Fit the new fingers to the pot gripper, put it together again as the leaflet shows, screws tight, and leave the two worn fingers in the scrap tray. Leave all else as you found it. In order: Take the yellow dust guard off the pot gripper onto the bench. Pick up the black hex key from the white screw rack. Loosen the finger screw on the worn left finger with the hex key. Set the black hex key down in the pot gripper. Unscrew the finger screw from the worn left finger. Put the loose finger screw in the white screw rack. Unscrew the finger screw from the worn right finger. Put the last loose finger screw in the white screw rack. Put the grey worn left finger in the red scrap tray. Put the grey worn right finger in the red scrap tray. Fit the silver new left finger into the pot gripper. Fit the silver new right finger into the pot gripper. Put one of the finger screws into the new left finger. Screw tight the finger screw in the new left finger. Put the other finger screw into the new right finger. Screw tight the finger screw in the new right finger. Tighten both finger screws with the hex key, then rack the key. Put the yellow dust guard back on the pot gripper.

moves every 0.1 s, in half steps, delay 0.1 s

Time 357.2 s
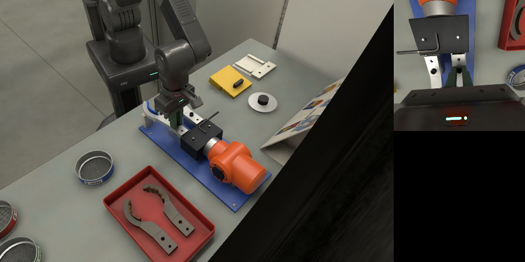C549 R490660394499600499431499428012e468536456

hold
hold
hold
hold
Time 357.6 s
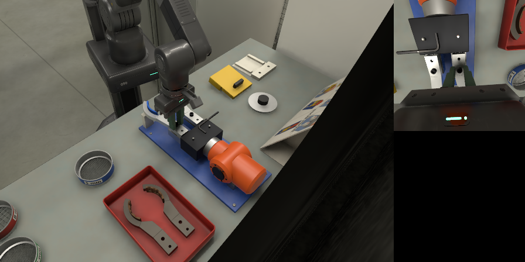C549 R490660395499600499431499428020e468536456

hold
hold
R498498501500478500500
R498498501500452500500
R498498501500426500500
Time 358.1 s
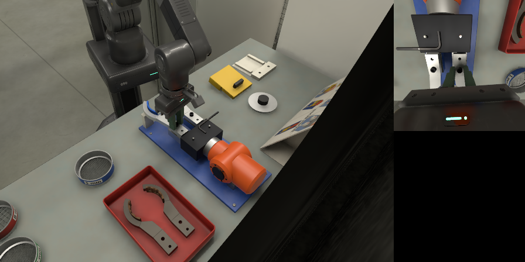C549 R490660395499600499439499421020e468536456

R499498502500408500500
R499500502500398500500
R499500502502394501500
R500498500502394501500
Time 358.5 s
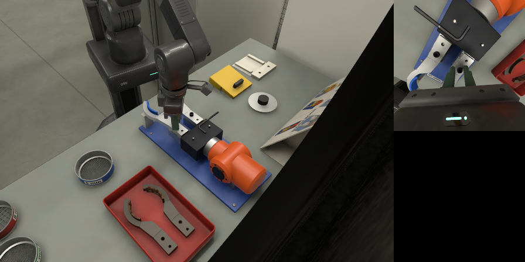C549 R490660395500600499504499400020e468536456

R500498500500396500500
R498498501500396500500
R499498502500396500500
R499500502500396500500
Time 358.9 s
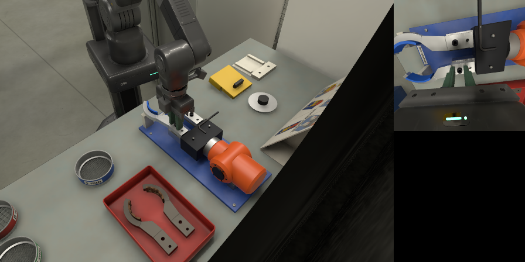C549 R490660395500600500573500432020e468536456

R499500502500394500500
R499498502500394500500
R499498502500396500500
R499498502500396500500
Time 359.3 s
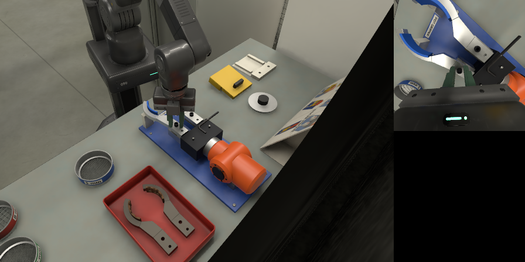C549 R490660395500600500600500503020e468536456

R499500502500394500500
R498500501500394500500
R498498501500396500500
R499498502500396500500
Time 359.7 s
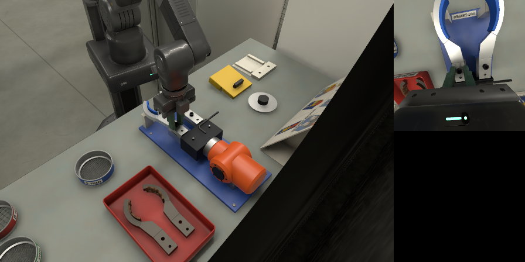C549 R490660395500600500569500573020e468536456

R499498502500396500500
R499500502499396502500
R500498500500394500500
R499498502500394500500
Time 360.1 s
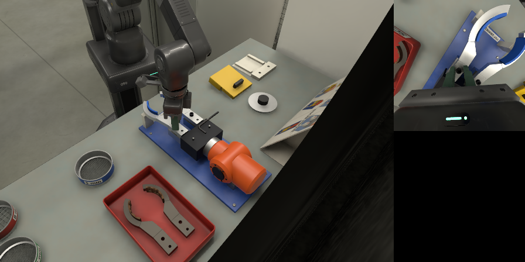C549 R490660395500600500498500600020e468536456

R498498501500396500500
R499498502500396500500
R500498500500396500500
R499500502498394499500
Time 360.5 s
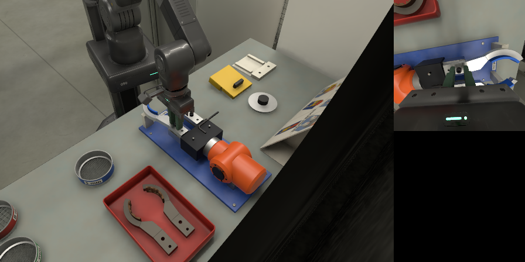C549 R490660394500600501428499569020e468536456

R499500502498394499500
R498498501500396500500
R498498499500400500500
R498500501500416500500
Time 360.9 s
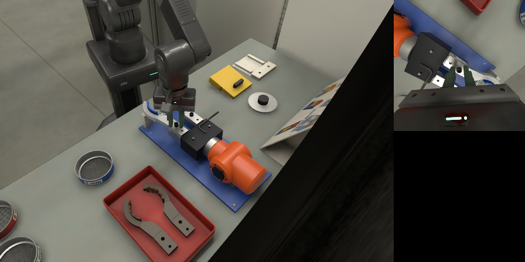C549 R490660394499600500400499499020e468536456

R499500502500440500500
R499498502500468500500
hold
hold
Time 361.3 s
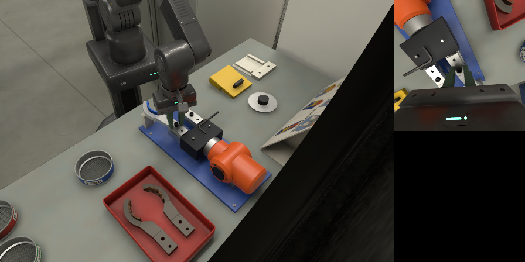C549 R490660394499600500407499462020e468536456

hold
R499500502500500500496
hold
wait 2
R499498502500500500496
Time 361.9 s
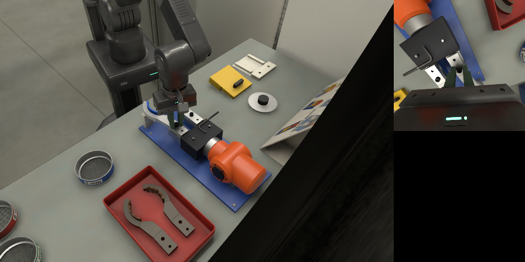C549 R490660395499600500407499462016e468536456

hold
R499498502500500500497
hold
R499498502500500500497
R499498502500500500497
R499498502500500500497
R499498502500500500497
R499498502500500500497
R499498502500512500497
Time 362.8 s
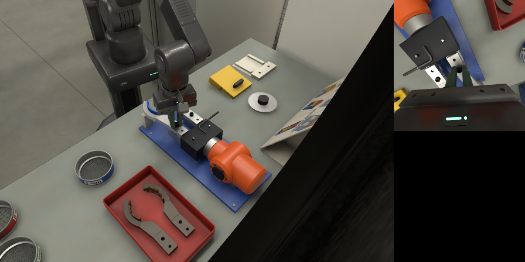C549 R490660395499600500408499462012e468536456

R499498502500532500497
R499498502500558500497
R499498502498584499497
R498498501498600499497
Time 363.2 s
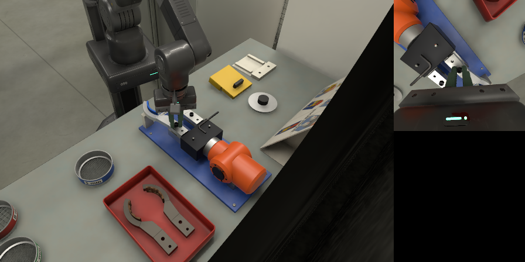C549 R490660395499600500400499493012e468536456

R498498501500604500505
R498498501501606498500
R498498501500606500500
R498498501500604500500
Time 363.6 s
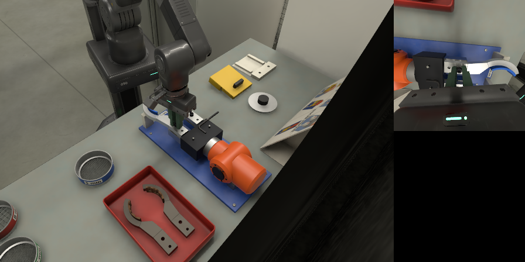C549 R490660394500600500424500565012e468536456

R498498501500604500500
R498498501500606500500
R497498503500606500500
R497498503500604500500
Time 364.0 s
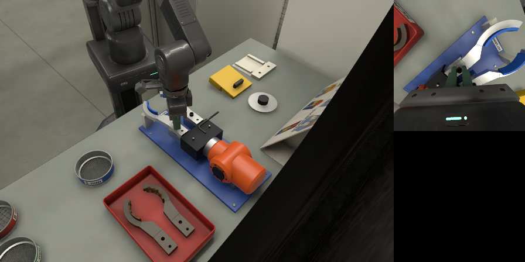C549 R490661394500600500492500600012e468536456

R497498503500604500500
R497498503502604501500
R497498503502606501500
R497498503500606500500
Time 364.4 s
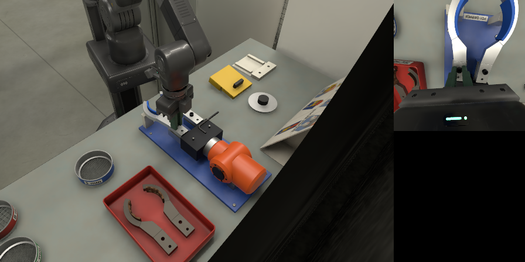C549 R490661394500600500564500577012e468536456

R496498505500604500500
R496498505500604500500
R496498505501606498500
R498498506501606498500
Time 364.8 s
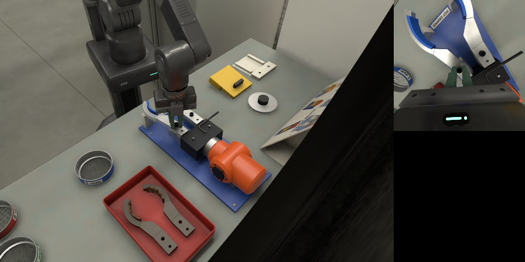C549 R490661394500600499600500509012e468536456

R498498506502604501500
R498498506502604501500
R498498506501604498500
R499498504501604498500
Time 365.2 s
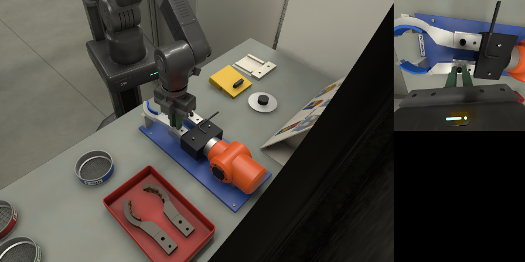C549 R490661394500600499577499436012e468536456

R499498504502606501500
R501498504502606501500
R501498504500604500500
R501498504500604500500
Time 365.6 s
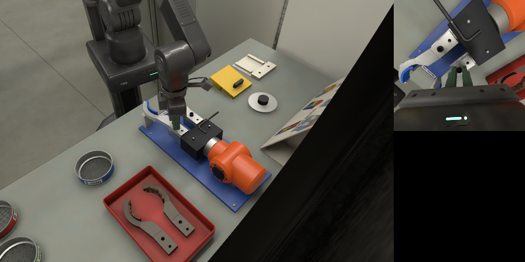C549 R490661394499600500510500400012e468536456

R501498504500606500500
R499498502498594499500
R499498502498572499500
R499498502500546500500
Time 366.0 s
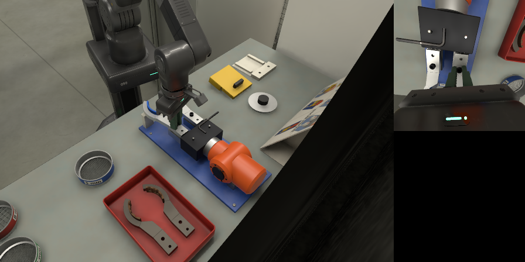C549 R490661395499600499442499419012e468536456

hold
R499498502501504498500
hold
R499498502500500500500
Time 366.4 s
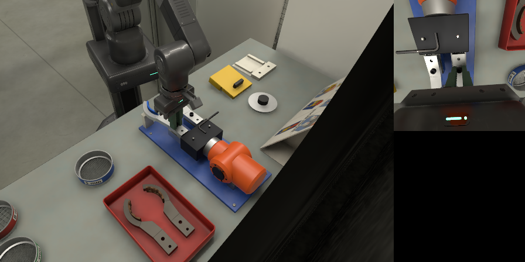C549 R490661395500600500431500428012e468536456

hold
hold
R499498502500500500514
R499498502500500500508
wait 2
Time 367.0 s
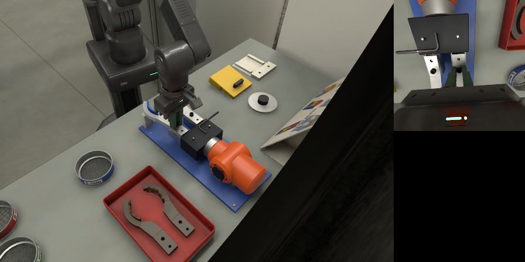C549 R490661395500600500431500428024e468536456

hold
hold
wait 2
R499500502500478500500
R499500502500454500500
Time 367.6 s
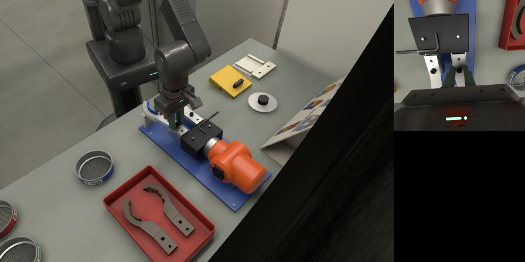C549 R490661395499600500432500427020e468536456

R499498502500426500500
R499498502500406500500
R498498501500398500500
R498500501500396500500
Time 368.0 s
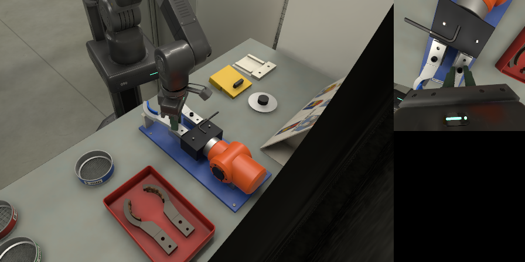C549 R490661395500600500484500401020e468536456

R499500502500394500500
R499498502500394500500
R499498502500396500500
R498498499500396500500
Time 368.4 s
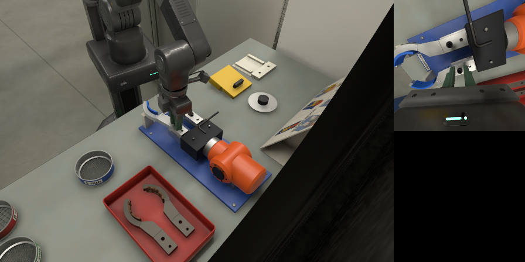C549 R490661395500600499559500419020e468536456

R498500499500396500500
R499500502500396500500
R499498502500394500500
R499498502500394500500
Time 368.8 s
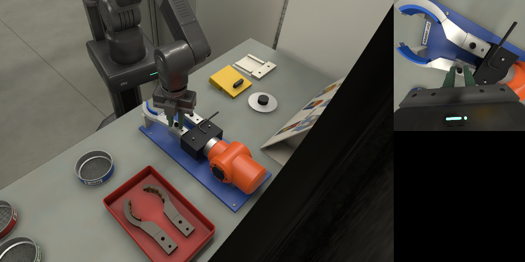C549 R490661395500600500600500493020e468536456

R499498502500396500500
R499498502500396500500
R499498502500394500500
R499500502500394500500
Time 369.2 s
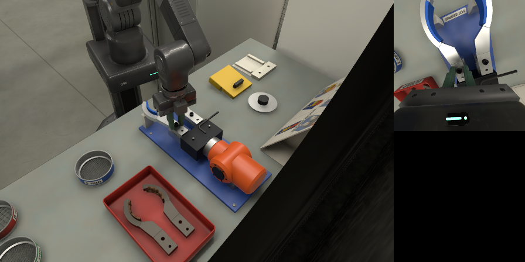C549 R490661395501600500582500558020e468536456

R499500502500396500500
R499500502500396500500
R498498501499396502500
R498498501500396500500
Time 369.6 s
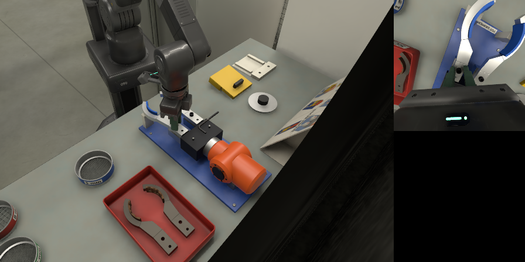C549 R490661395500600501517499598020e468536456

R499498502500394500500
R499498502498394499500
R499500502498396499500
R498500501500396500500
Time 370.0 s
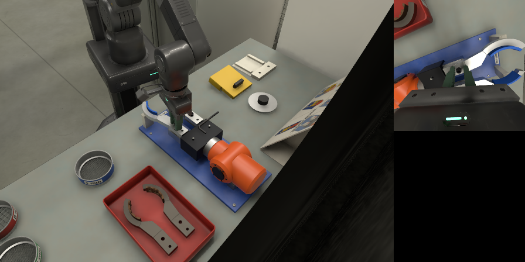C549 R490661395500600500443500582020e468536456

R498500499500394500500
R498498499500394500500
R499498502500396500500
R499500502500400500500
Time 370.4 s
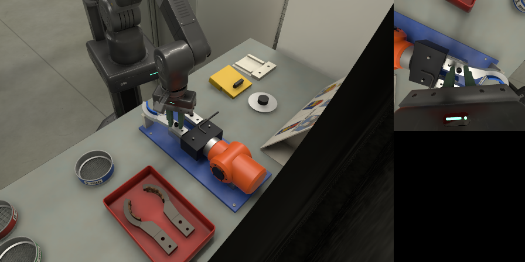C549 R490661394500600500402500518020e468536456

R499498502500416500500
R499498502500440500500
R499498502498468499500
hold
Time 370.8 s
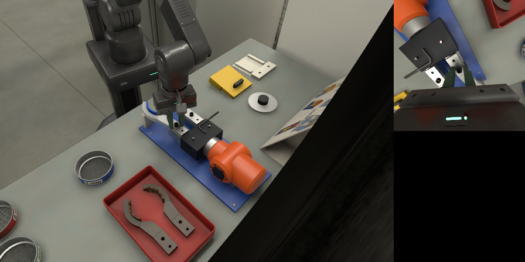C549 R490661394499600500407499464020e468536456

R499498502500498500500
hold
hold
R498500501500502500496
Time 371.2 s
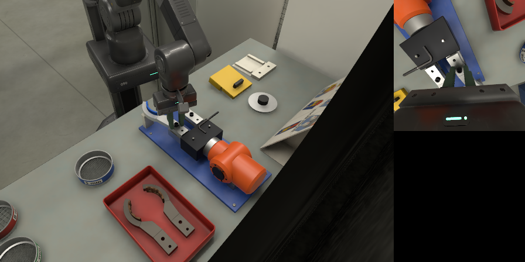C549 R490661394499600500408499462020e468536456

hold
hold
R499498502500500500496
hold
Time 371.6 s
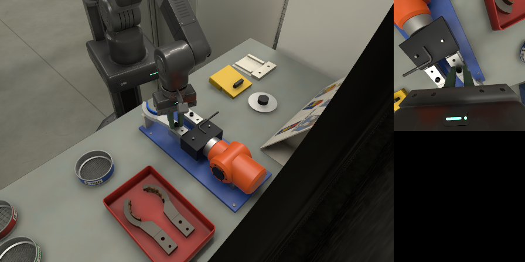C549 R490661394499600500407499462013e468536456

R499498502500500500496
hold
R499500502500500500497
R499500502500500500497
R499500502500500500497
R499500502500500500497
R499500502500500500497
R499500502500500500505
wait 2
R499500502500520500500
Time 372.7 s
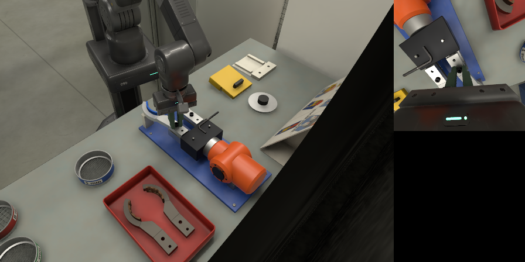C549 R490661395499600500407499462012e468536456

R499500502500546500500
R499500502498574499500
R499500502498594499500
R499500502500602500500
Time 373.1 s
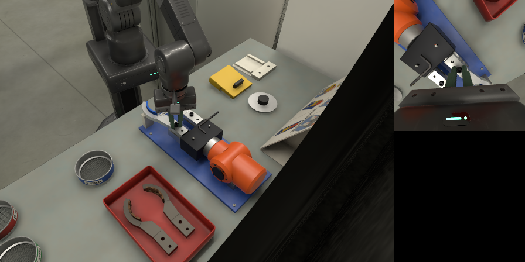C549 R490661394499600500400499493012e468536456

R498500501500604500500
R498500501500606500500
R498500501500606500500
R498498501500604500500
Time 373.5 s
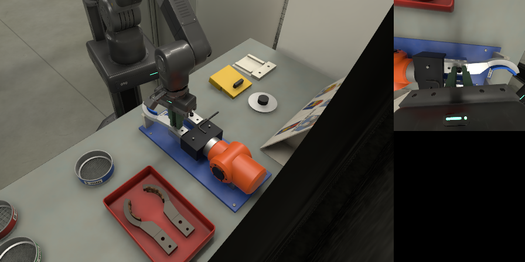C549 R490661394500600500424500565012e468536456

R497498503500604500500
R497498503500606500500
R497498503500606500500
R497498503500604500500
